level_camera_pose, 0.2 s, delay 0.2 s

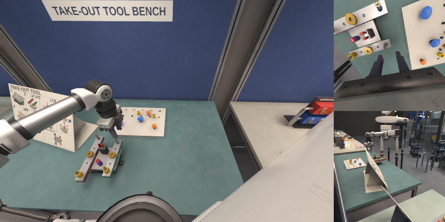R -228 469 345, -1 100 -1, 12 1 99, 36. Base. Camera 628, 0 70 72, 100 0 0
R443617336499600499512501599036 B500500500

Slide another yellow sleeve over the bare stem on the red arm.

R447624361500600500516500599036
